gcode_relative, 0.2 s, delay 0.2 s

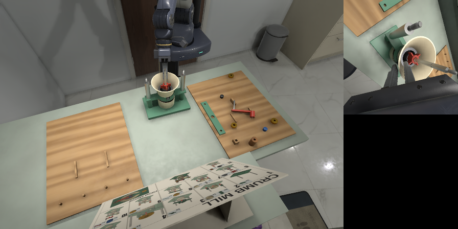R 441 -249 990, 43 -15 -89, 84 -30 45, 18. Base. Camera 1036 -458 1582, -53 22 -82, 37 93 0

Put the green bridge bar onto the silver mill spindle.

G91 G1 X-3.4 Y1.2 Z5.8
